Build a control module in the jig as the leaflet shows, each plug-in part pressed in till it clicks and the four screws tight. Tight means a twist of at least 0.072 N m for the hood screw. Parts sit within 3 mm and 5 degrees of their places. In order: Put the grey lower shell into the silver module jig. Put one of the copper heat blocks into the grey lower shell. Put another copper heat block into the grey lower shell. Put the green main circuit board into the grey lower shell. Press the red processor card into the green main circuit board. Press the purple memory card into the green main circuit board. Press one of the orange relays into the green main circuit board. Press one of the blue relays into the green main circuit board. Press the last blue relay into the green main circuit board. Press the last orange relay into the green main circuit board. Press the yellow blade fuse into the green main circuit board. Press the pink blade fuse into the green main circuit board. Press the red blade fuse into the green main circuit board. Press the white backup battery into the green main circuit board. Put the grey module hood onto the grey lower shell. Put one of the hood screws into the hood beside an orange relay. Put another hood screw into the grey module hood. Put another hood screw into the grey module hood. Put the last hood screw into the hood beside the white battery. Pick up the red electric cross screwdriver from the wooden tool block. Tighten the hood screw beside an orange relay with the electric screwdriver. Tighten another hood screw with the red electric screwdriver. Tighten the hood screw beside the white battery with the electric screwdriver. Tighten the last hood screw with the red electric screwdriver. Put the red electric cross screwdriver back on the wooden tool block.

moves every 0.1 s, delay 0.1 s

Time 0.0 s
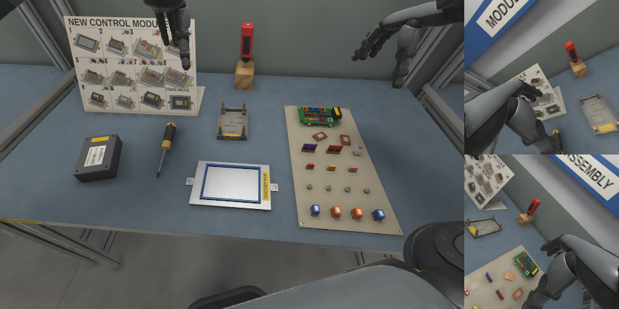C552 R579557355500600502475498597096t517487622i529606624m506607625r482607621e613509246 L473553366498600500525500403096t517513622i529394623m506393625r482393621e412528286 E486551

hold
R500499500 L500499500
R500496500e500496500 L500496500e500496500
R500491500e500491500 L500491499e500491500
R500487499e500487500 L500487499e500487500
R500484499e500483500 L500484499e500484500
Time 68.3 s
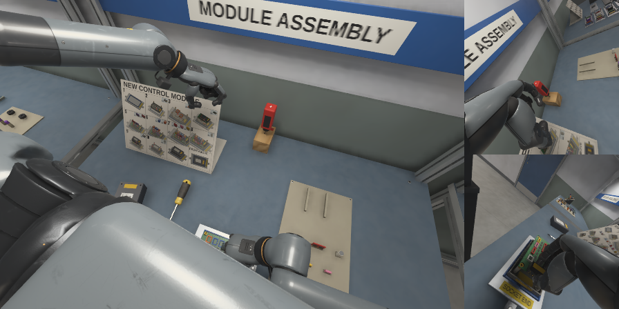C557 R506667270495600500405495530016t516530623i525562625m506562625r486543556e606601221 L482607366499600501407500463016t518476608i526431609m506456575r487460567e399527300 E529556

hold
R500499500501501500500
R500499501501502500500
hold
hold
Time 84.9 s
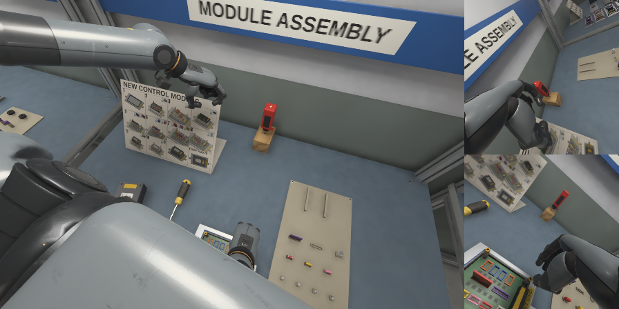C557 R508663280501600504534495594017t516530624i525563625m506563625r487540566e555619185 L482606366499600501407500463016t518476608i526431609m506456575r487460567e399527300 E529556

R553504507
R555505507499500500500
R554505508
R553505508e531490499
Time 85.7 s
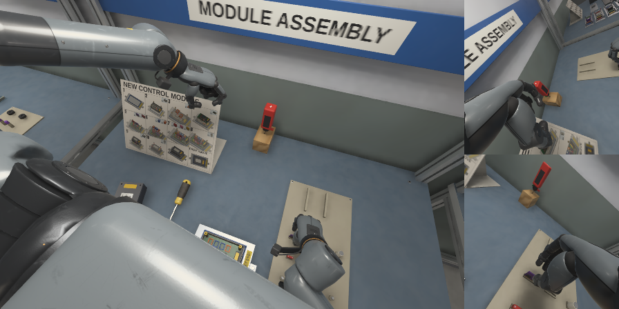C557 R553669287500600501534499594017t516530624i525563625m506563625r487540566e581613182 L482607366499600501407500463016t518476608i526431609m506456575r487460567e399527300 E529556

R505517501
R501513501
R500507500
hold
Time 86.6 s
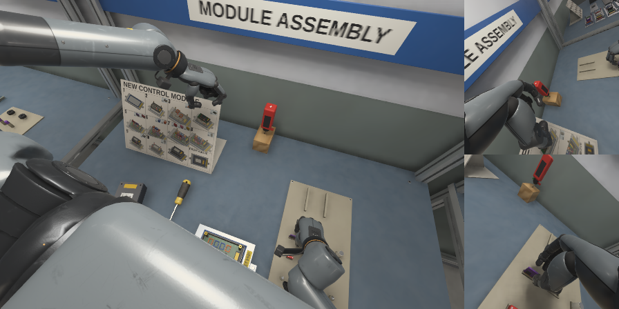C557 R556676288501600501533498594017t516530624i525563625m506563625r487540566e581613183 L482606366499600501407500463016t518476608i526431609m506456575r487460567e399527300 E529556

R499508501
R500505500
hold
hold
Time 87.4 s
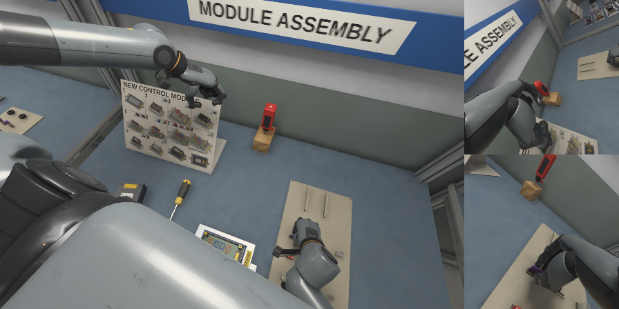C557 R555680288501600501533498595009t516534624i525558625m506560625r487540566e581613183 L482607366499600501407500463016t518476608i526431609m506456575r487460567e399527300 E529556

R500500500t500505500i499494500m500495500
Rt500505500m500495500
Rt501500500i500500499m500495500
Rt501508497i500495497m500498498
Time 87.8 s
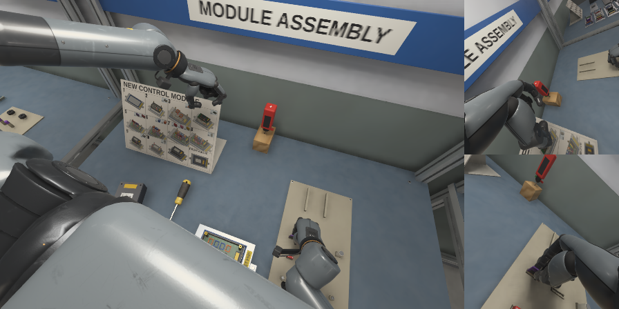C557 R555680288501600502533498595000t516537624i524554626m506555625r487540566e581613184 L482607366499600501407500463016t518476608i526431609m506456575r487460567e399527300 E529556

Rt502516494i499492496m500495496r500500497
Rt503522491i499489496m500494495
Rt503520492i499489496m500492496r500500497
Rr500500497
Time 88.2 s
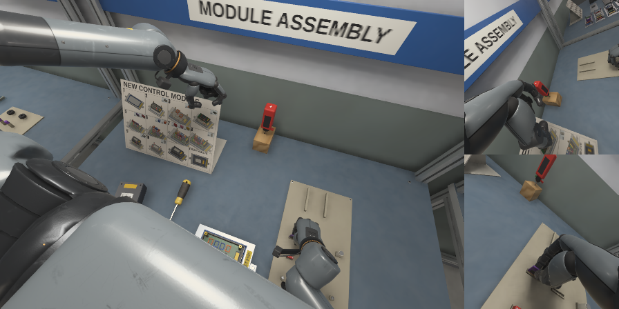C557 R555680288501600501533498595000t516539623i524553625m506554624r487540564e580613183 L482607366499600501407500463016t518476608i526431609m506456575r487460567e399527300 E529556

Rt503518493r500500497
R500498500r500500497
R500488500
R499477499m500493497r500501497e507497499
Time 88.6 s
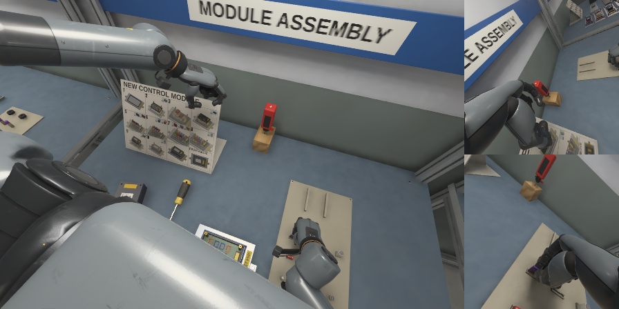C557 R555679288501600501533498595000t516539623i524553625m506554624r487540560e580613183 L482607366499600501407500463016t518476608i526431609m506456575r487460567e399527300 E529556

R494468498
R486465496
R471473493r500501498
R456484490
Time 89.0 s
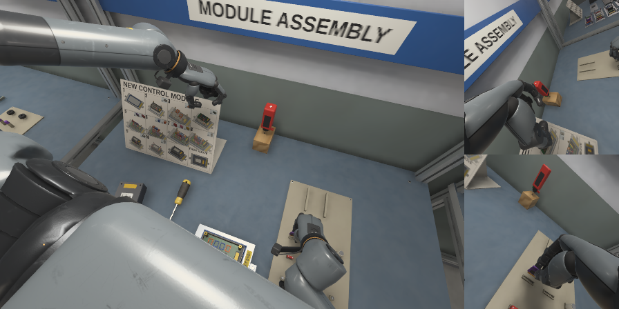C557 R550665287501600502533498594000t516539623i524553625m506554624r487541558e581613182 L482606366499600501407500463016t518476608i526431609m506456575r487460567e399527300 E529556

R449491488e475509501
R447494486e474508502
R447494486
R447493486
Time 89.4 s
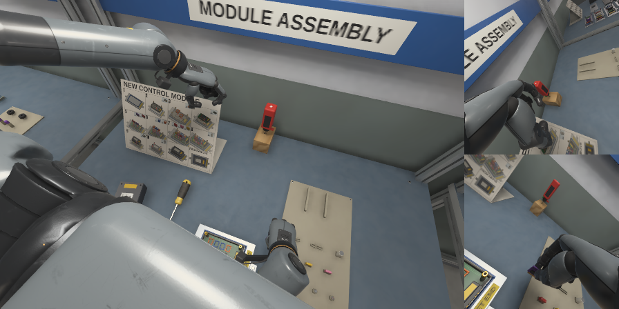C557 R529661281501600502533498594000t516539623i524553625m506554624r487542556e571616182 L482606366499600501407500463016t518476608i526431609m506456575r487460567e399527300 E529556

R447493485
R448494485
R451497487e474503505
R458501490499499501500
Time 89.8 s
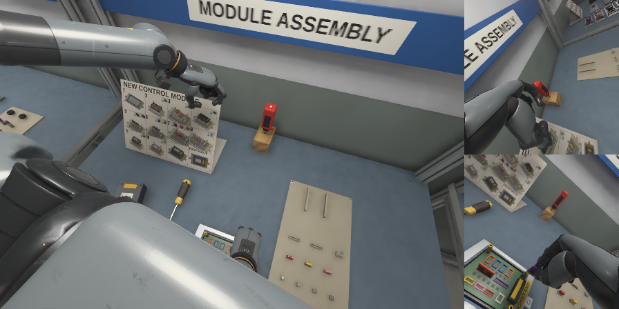C557 R508658275501600502533498594000t516539623i524553625m506554624r487542556e557618182 L482606366499600501407500463016t518476608i526431609m506456575r487460567e399527300 E529556

R472508494
R487516497
R495521498
R500522499
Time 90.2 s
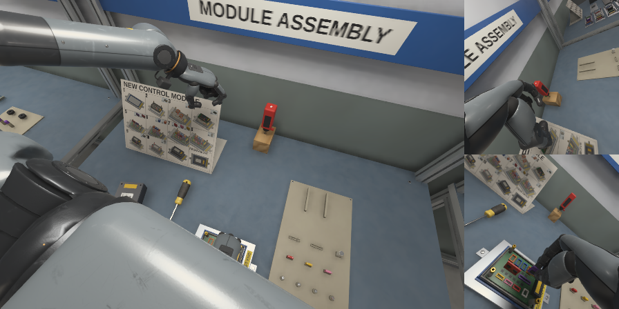C557 R495663272501600501532499595000t516539623i524553625m506554624r487542556e550619184 L482607366499600501407500463016t518476608i526431609m506456575r487460567e399527300 E529556

R501519499
R500515499
R500508500
hold
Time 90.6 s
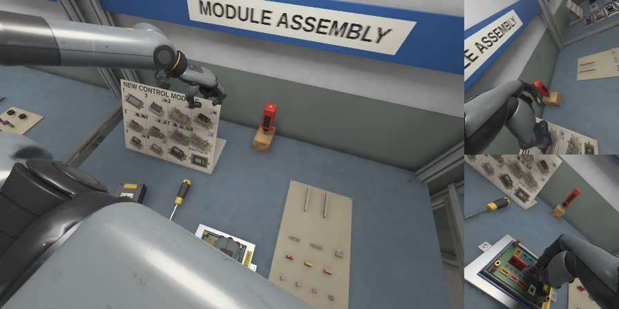C557 R495671272501600501532499595000t516539623i524553625m506554624r487542556e551619185 L482606366499600501407500463016t518476608i526431609m506456575r487460567e399527300 E529556

hold
R500500500
hold
R500502500502501500500
R501506501504502500500
R502507501504502499500
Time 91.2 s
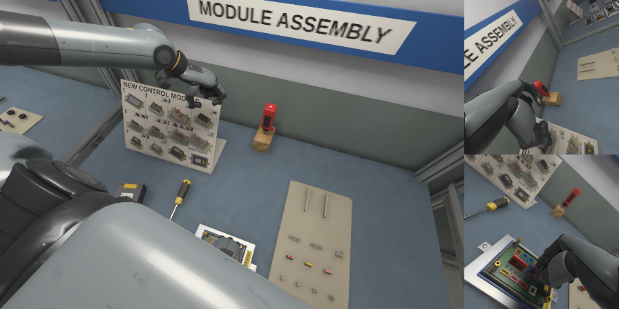C557 R495671272500600502533498595000t516539623i524553625m506554624r487542556e551619185 L482606366499600501407500463016t518476608i526431609m506456575r487460567e399527300 E529556

R501504500
R500501500501500500500
hold
hold
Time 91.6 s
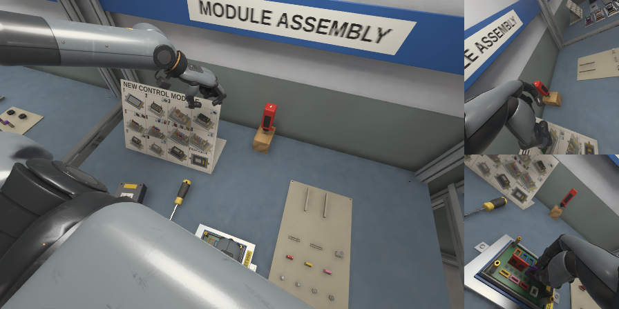C557 R495673272501600506534494594000t516539623i524553625m506554624r487542556e552619185 L482606366499600501407500463016t518476608i526431609m506456575r487460567e399527300 E529556

hold
hold
R501500501
hold
hold
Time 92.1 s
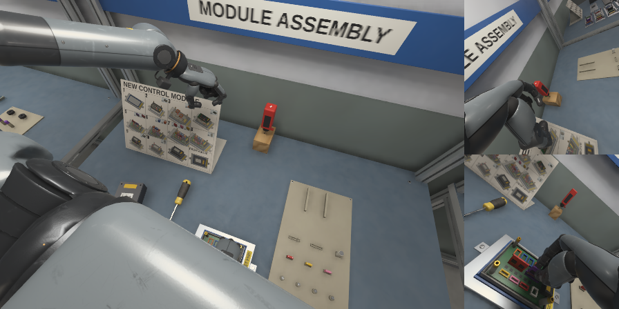C557 R495673272501600506534494594000t516539623i524553625m506554624r487542556e552619185 L482606366499600501407500463016t518476608i526431609m506456575r487460567e399527300 E529556

hold
R500502499
R500504499501500500500
R500506499
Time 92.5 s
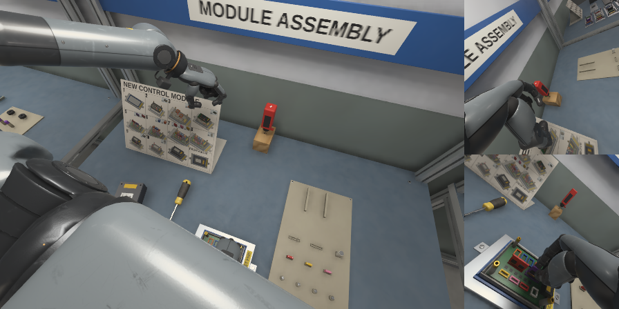C557 R495673272501600506534494594000t516539623i524553625m506554624r487542556e552619185 L482606366499600501407500463016t518476608i526431609m506456575r487460567e399527300 E529556

R500508499
R500509500
R501510500t502518493i499488495r500501500
R501510499
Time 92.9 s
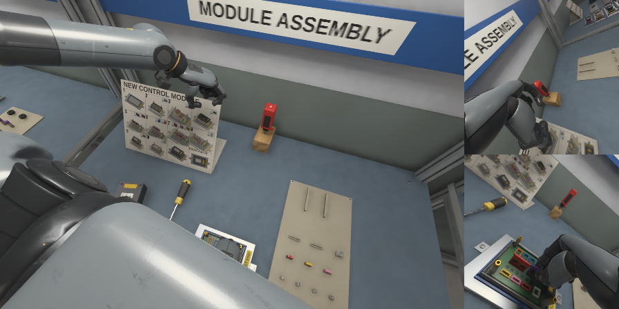C557 R495675273501600507534493594000t516540623i524553625m506554624r487542556e552620186 L482606366499600501407500463016t518476608i526431609m506456575r487460567e399528301 E529556

hold
hold
R500503499
R501499499t502514495i499491497m500495498
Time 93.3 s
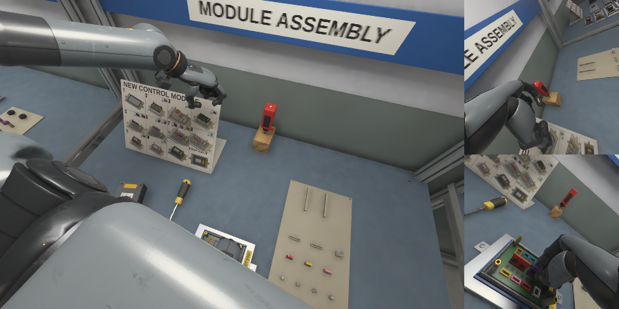C557 R495675273501600507534493594000t516540623i524553625m506554624r486543556e552620186 L482606366499600501407500463016t518476608i526431609m506456575r487460567e399528301 E529556

Rt501505499i500497499m500498499
R500500500t500499500i500500499m500500499
Rt500499500i500501500m500501500
Rt500499500i500502500m500502500
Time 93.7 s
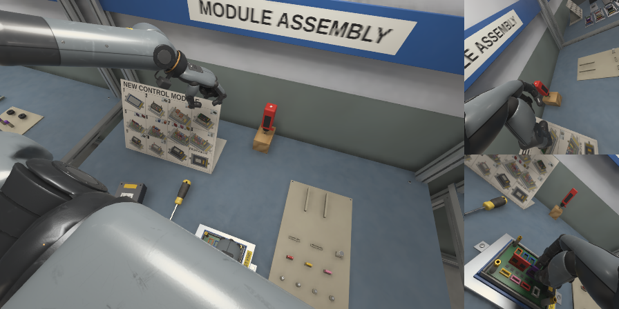C557 R495675272501600507534494594000t516538624i524554625m506555624r486543556e552619185 L482606366499600501407500463016t518476608i526431609m506456575r487460567e399527300 E529556

Rt500498500i500502500m500502500
Rt500495500i501508500m500506500r500499502
Rt500494500i501506500m500505500r500499505
Rt501496500r500498506
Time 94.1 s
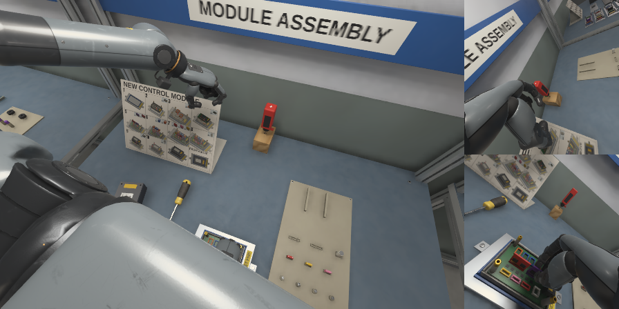C557 R495675272501600506534494594008t516535624i525559625m506559624r487542557e552619185 L482606366499600501407500463016t518476608i526431609m506456575r487460567e399527300 E529556

Rr500498506
Rr500499505
Rr500500504
hold
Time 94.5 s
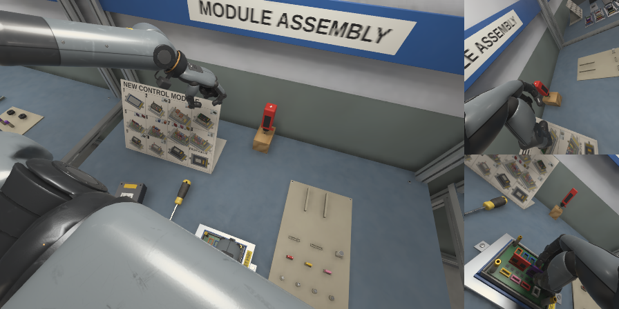C557 R495675272501600507534494594013t517532624i525562625m506561624r487540565e552619185 L482606366499600501407500463016t518476608i526431609m506456575r487460567e399527300 E529556

hold
R501488500e502500500
R503477500e503499498
R516473503
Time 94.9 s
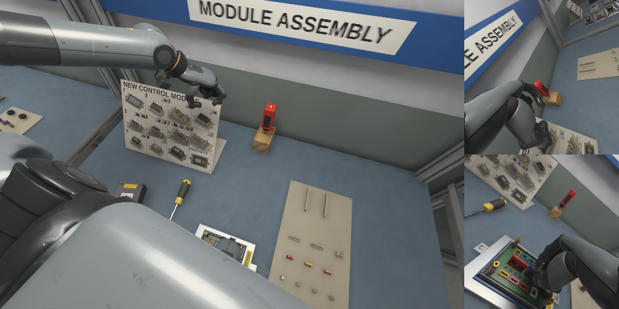C557 R496671273501600507534493594013t517532624i525562625m506561624r487540566e553619185 L482606366499600501407500463016t518476608i526431609m506456575r487460567e399527300 E529556

R530473506
R538476508
R539481508
R531488506
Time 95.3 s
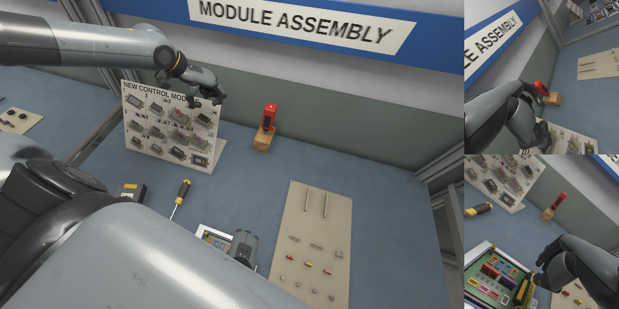C557 R509660275501600507534494594013t517532624i525562625m506561624r487540566e558618182 L482607366500600501407500463016t518476608i526431609m506456575r487460567e399528300 E529556

R519493504
R508497502
hold
R500500500
